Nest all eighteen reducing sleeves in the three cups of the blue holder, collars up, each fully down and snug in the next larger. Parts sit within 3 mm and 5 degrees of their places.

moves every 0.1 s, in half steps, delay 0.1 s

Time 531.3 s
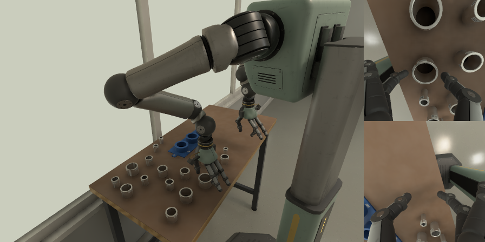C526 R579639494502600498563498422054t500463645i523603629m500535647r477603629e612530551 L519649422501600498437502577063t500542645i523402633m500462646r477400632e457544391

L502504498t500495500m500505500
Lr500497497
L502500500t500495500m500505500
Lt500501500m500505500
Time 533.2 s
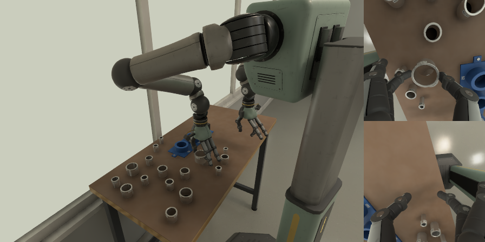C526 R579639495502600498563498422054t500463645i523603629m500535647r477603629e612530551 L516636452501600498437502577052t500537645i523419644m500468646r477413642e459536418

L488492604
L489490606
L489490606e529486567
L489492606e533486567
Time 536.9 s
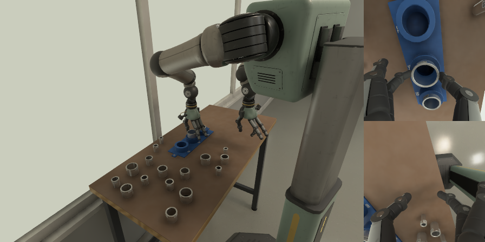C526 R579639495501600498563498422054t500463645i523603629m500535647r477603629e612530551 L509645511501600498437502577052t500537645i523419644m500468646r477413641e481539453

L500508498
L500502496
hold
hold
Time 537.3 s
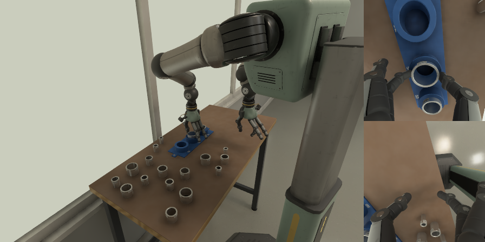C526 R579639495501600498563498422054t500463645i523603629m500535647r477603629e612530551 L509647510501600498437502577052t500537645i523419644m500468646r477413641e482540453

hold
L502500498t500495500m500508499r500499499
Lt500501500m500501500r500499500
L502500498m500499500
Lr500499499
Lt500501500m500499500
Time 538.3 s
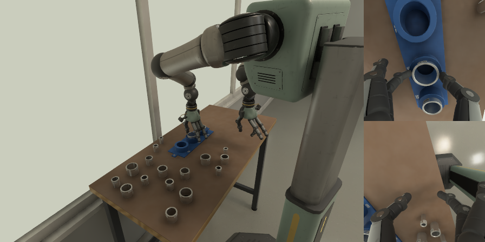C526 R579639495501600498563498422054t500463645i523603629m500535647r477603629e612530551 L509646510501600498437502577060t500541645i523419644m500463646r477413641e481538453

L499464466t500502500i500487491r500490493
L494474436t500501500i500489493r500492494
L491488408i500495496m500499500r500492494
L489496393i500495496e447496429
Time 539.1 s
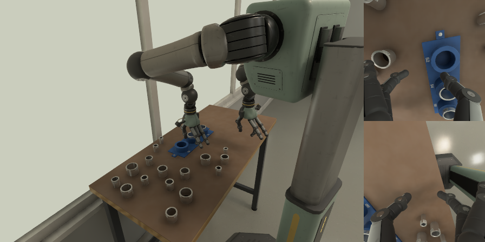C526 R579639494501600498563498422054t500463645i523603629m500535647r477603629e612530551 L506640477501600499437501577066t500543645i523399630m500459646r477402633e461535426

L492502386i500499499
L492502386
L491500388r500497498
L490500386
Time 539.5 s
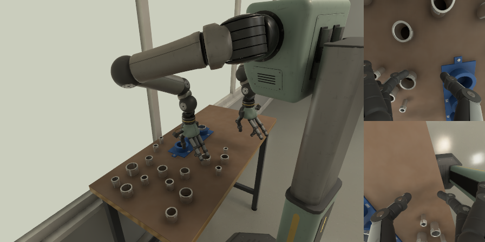C526 R579639494501600498563498422054t500463645i523603629m500535647r477603629e612530551 L503640453501600499437501577066t500543645i523398629m500459646r477404635e455535405

L490502386r500496497e491486392
L491502388r500495496
L493500388
L492500386
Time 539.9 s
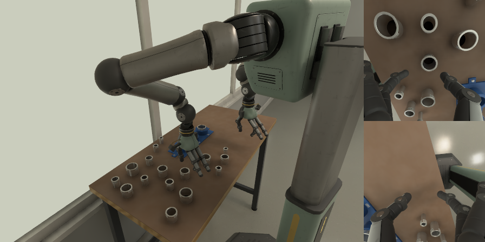C526 R579639494502600498563498422054t500463645i523603629m500535647r477603629e612530551 L501640428501600499437501577066t500543645i523397629m500459646r477399631e455532379

L493500394
L494504404
L494508424
L497514452
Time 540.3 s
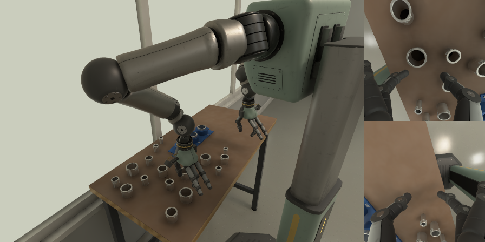C526 R579639494502600498563498422054t500463645i523603629m500535647r477603629e612530551 L499641406501600499437501577066t500543645i523397629m500459646r477397629e462526355

L500516478
L501510494
L502504500
hold
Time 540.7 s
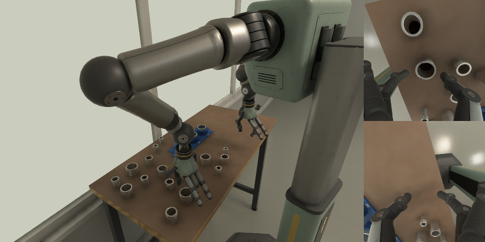C526 R579639494502600498563498422054t500463645i523603629m500535647r477603629e612530551 L498644402501600499437501577066t500543645i523397629m500459646r477397629e463526352

hold
hold
hold
hold
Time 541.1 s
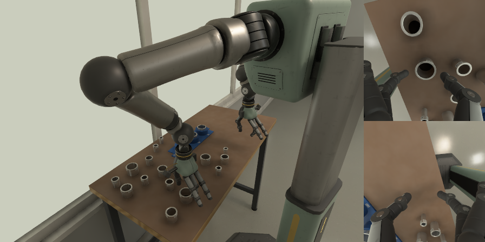C526 R579639494502600498563498422054t500463645i523603629m500535647r477603629e612530551 L498644402501600499437501577066t500543645i523397629m500459646r477397629e463526352

L502498504
hold
hold
hold
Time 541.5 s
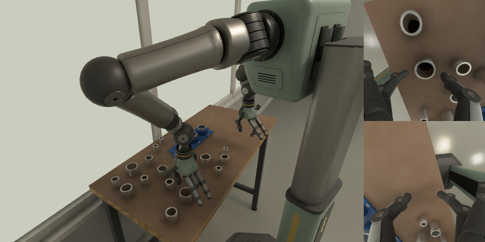C526 R579639494502600498563498422054t500463645i523603629m500535647r477603629e612530551 L498644402501600499437502577066t500543645i523397629m500459646r477397629e463526353

L504506500t500498500m500503500
L502516500t500495500i500503503m500508500r500502502
L502520500t500497500i500500499m500502500r500500499
L502520502t500497500i500501500m500504500r500501500
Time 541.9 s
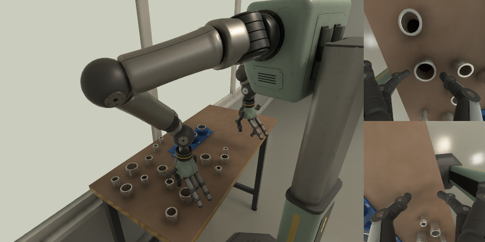C526 R579639494502600498563498422054t500463645i523603629m500535647r477603629e612530551 L498647402501600499437502577059t500540645i523398630m500464646r477398630e462528354

L502516502500500500500t500493499i500502501m500509499r500502502
L504510500t500497500i500497498m500503500r500498498
Lt500495500m500504500
Lt500496500m500499500
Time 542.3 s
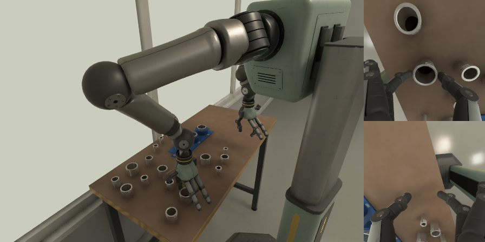C526 R579639494502600498563498422054t500463645i523603629m500535647r477603629e612530551 L498650402501600498437502577051t500536645i523401632m500468646r477401632e461529356

Lt500495500
Lt500498500i500498498m500505500
Lt500495499i500501501m500512498r500499499
Lt500492498i500505504m500517496r500503502
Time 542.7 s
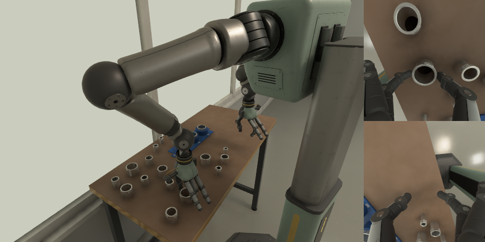C526 R579639494502600498563498422054t500463645i523603629m500535647r477603629e612530551 L498650402501600498437502577048t500534645i523400632m500469646r477401633e461529356

Li500507506r500506504
Lt500490498i500507506m500515496r500506504
L502486500i500507505m500515497r500503502
L502472500
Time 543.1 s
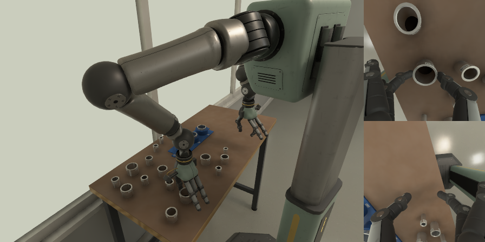C526 R579639494502600498563498422054t500463645i523603629m500535647r477603629e612530551 L498649403501600499437502577047t500534645i523408638m500470646r477412641e462529355

L503458508r500498499
L506450518
L507454546
L509468571
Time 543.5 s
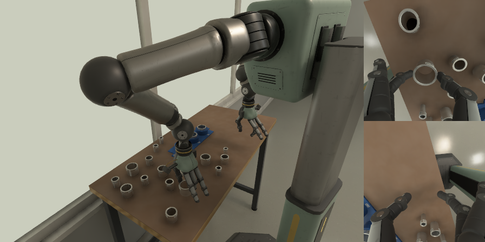C526 R579639494502600498563498422054t500463645i523603629m500535647r477603629e612530551 L499640407501600499437501577047t500534645i523414642m500470646r477411640e461527356

L509480592
L511488605e465522630
L513492605e475516631
L514492603e486512624
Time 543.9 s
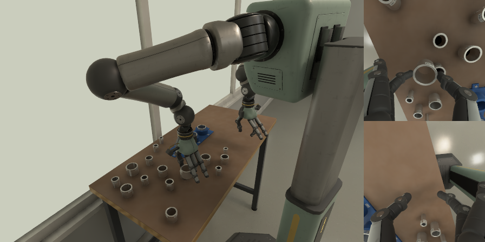C526 R579639495502600498563497422054t500463645i523603629m500535647r477603629e612530551 L500637429501600498437502577047t500534645i523414642m500470646r477411640e454531382

L514490599
L512490601
L513492603
L511492603
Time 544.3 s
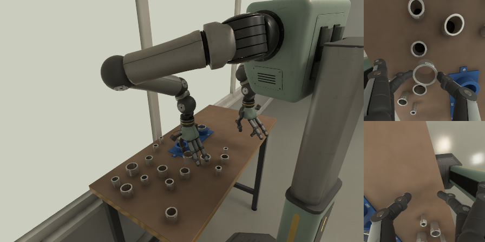C526 R579639494502600498563498422054t500463645i523603629m500535647r477603629e612530551 L503636451501600498437502577046t500534645i523414642m500470646r477411640e455533406

L510490601
L512492601
L513492603e529496588
L513490603e533492585
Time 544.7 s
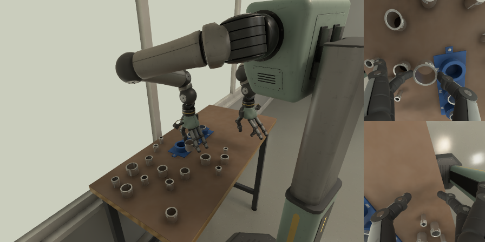C526 R579639494502600498563498422054t500463645i523603629m500535647r477603629e611530551 L506635474501600498437503577046t500534645i523414642m500470646r477411640e461533425

L511490603e539490585
L512492599e543478584
L510492599e546476580
L510492594e547486568
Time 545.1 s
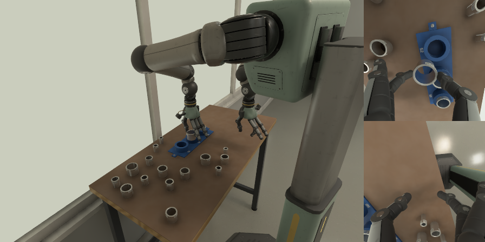C526 R579639495501600498563498422054t500463645i523603629m500535647r477603629e611530551 L508633497501600498437503578046t500534645i523414642m500470646r477411640e470529443

L508498578
L506504558
L503510532
L501512512
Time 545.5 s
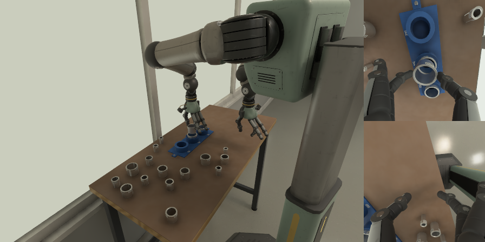C526 R579639495501600498563498422054t500463645i523603629m500535647r477603629e611530551 L509634510501600497437503578046t500534645i523414642m500470646r477411640e478530453

L500508500
L500502496
L500500498502498500500
hold
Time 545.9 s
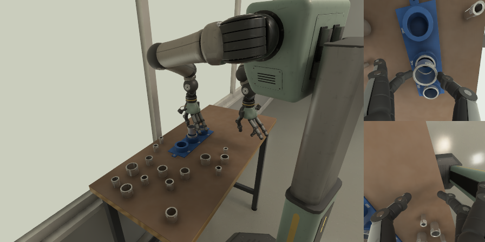C526 R579639494501600498563498422054t500463645i523603629m500535647r477603629e612530551 L509636511501600498437502577046t500534645i523414642m500470646r477411640e479531453

hold
hold
hold
L502496496
L499496494
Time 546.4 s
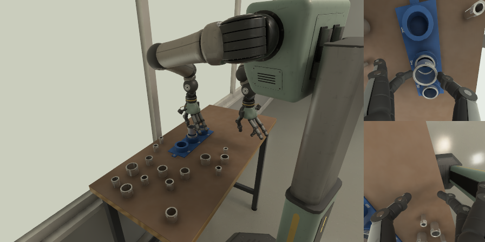C526 R579639495501600498563498422054t500463645i523603629m500535647r477603629e612530551 L510636511501600498436502577046t500534645i523414642m500470646r477411640e479531453

hold
hold
hold
L500500498
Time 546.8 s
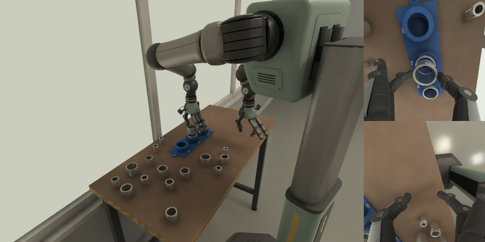C526 R579639495501600498563498422054t500463645i523603629m500535647r477603629e612530551 L509636510501600499436502577046t500534645i523414642m500470646r477411640e478531453

L500504498
L502506498
L502506498
L500508498
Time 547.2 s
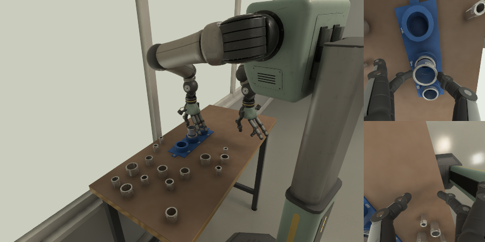C526 R579639495501600498563498422054t500463645i523603629m500535647r477603629e612530551 L509637511501600498436502577046t500534645i523414642m500470646r477411640e479532453

L500512496
L502516496
L502516498
L500516498
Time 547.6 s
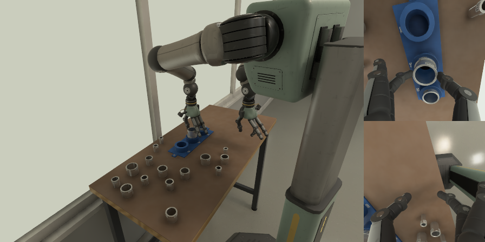C526 R579639495501600498563498422054t500463645i523603629m500535647r477603629e612530551 L509641510501600498436502577046t500534645i523414642m500470646r477411640e480534453

L500518498
L500516498
L502510498
hold
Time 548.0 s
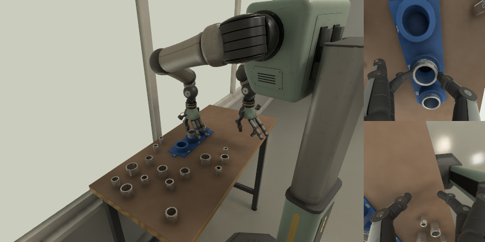C526 R579639495501600498563498422054t500463645i523603629m500535647r477603629e612530551 L509645511501600498436502577046t500534645i523414642m500470646r477411640e481536453

L500498496
hold
hold
L500500498t500492499i500498499m500511498
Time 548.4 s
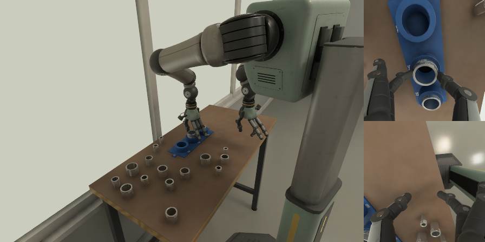C526 R579639495501600498563498422054t500463645i523603629m500535647r477603629e612530551 L509645510501600499436502577046t500534645i523414642m500470646r477411640e481536453

Lt500497500i500499500m500504500
Lt500501500m500499500
Li500501500
Lt500501500
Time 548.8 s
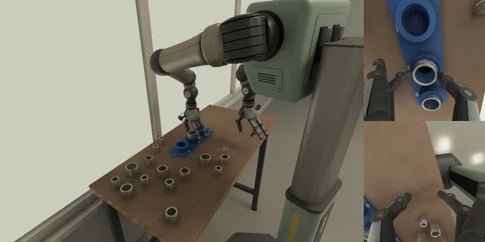C526 R579639495501600498563498422054t500463645i523603629m500535647r477603629e612530551 L509645511501600498436502577050t500536645i523415642m500468647r477411640e481536453

Lt500501500m500500499
L502488498t500503500i500496497m500497500r500499499
L500474496t500502500i500493496r500498499
L493466491500502500500t500505500i500493496m500494500r500496497
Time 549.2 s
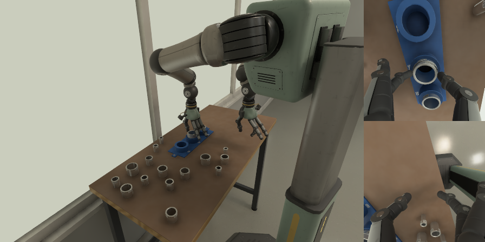C526 R579639495501600498563498422054t500463645i523603629m500535647r477603629e612530551 L509643510501600499436502577054t500537645i523417644m500466647r477411640e480535453

L486468483498504500500t500507500i500489492m500492500r500495496
L464476465498508500500t500507500i500487490m500492500r500493495
L444486447500514500500t500504500i500490493r500491493
L431496435500518500500t500502500r500491493
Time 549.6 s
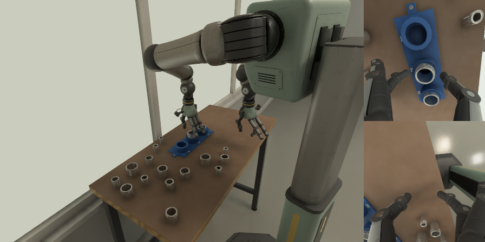C526 R579639495501600498563498422054t500463645i523603629m500535647r477603629e612530551 L502638504501600498441502581068t500544645i523407637m500458647r477403634e473531447

L424500429500518500500
L426502429500518498500i500495496r500497497
L426502429500518498500i500494495e459480434
L426502429500518500500r500498498
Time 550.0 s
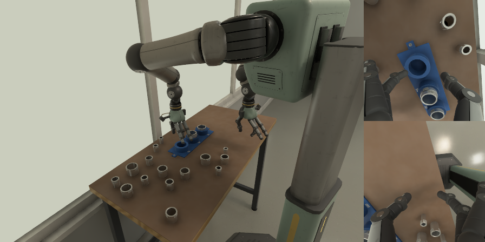C526 R579639494501600498563498422054t500463645i523603629m500535647r477603629e612531551 L485638489501600498453502588069t500544645i523400632m500458647r477400632e462527431

L427502431500518500500r500496497
L426504429500518500500
L424502427500518500500r500498498
L424502429500518500500
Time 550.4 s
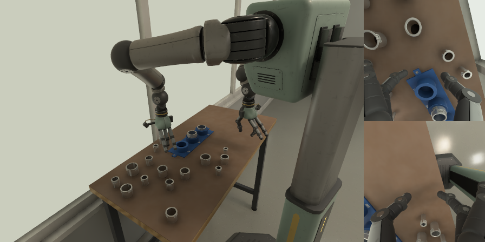C526 R579639494501600498563498422054t500463645i523603629m500535647r477603629e612531551 L468639474501600498466502594069t500544645i523398629m500458647r477397629e456524416

L424502429500518500500
L426502429500518500500e488484445
L429502431500518500500
L429502433500518500500e495502446
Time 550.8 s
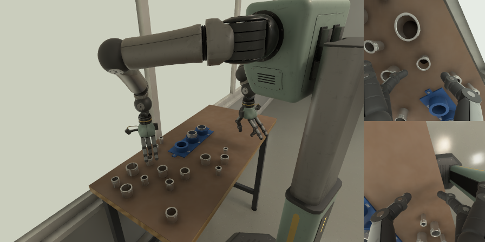C526 R579639494502600498563498422054t500463645i523603629m500535647r477603629e612530551 L451640459501600498480502598069t500544645i523398629m500458647r477398629e453521402

L431504433500518502500e497512446
L442506444500516502500
L455508456500512500500
L473512475
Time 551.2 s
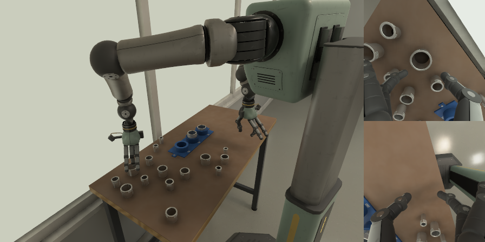C526 R579639494502600498563498422054t500463645i523603629m500535647r477603629e612531551 L438642447500600498491502600069t500544645i523398629m500458647r477398629e452522392

L491514489
L500508496500502502500
L502502500
hold
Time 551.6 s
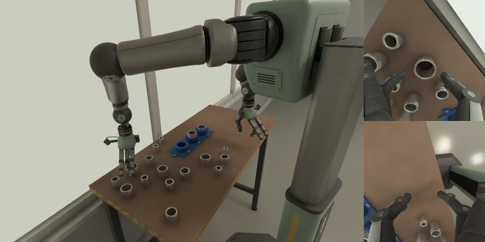C526 R579639494502600498563498422054t500463645i523603629m500535647r477603629e612531551 L436644446500600498493502600069t500544645i523398629m500458647r477398629e452523392

L504498500
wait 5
L504498502
hold
hold
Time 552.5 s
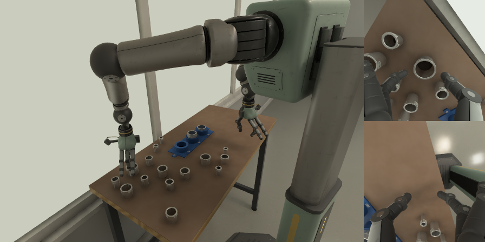C526 R579639494502600498563498422054t500463645i523603629m500535647r477603629e612531551 L436644446500600498493502600069t500544645i523398629m500458647r477398629e452523392

hold
L502506500m500501500
L502514498t500498500m500502500
L502518498m500504500
L502520500t500494499i500502502m500509499r500504503
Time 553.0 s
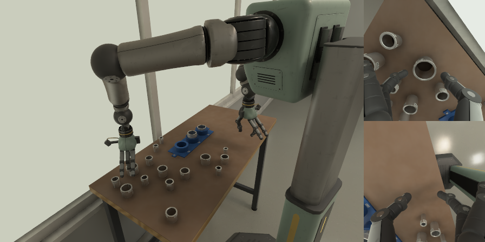C526 R579639494502600498563498422054t500463645i523603629m500535647r477603629e612531551 L436647446500600498493502600067t500544645i523398629m500459647r477398629e453525393

L504516500t500498500i500500499m500502500r500499500
L502510500t500495500m500503500r500499499
Lt500495500m500505500
Lm500505500
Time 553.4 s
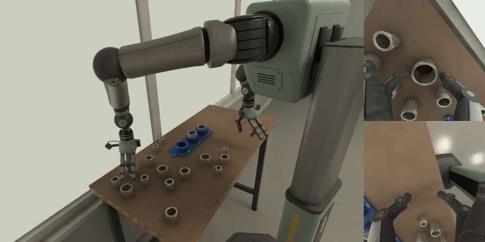C526 R579639494502600498563498422054t500463645i523603629m500535647r477603629e612531551 L436650446500600498493502600058t500539645i523401632m500463646r477398630e453527395

Lt500495500m500505500
Lt500499500m500501500
Lt500496500i500497497m500506499r500501501
Lt500493499i500499500m500512498r500505504
Lt500490499i500503503m500516497r500506505
L504496500i500505504r500506505
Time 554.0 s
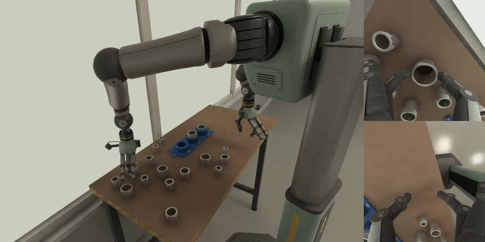C526 R579639494502600498563498422054t500463645i523603629m500535647r477603629e612531551 L436650446500600498493502600052t500536645i523402633m500467646r477400631e453527395

L504486500t500489498i500506505m500516497r500506505
L504472500i500506505r500507505
L506456503500498500500r500507504
L515444511500494500500i500503502r500507504
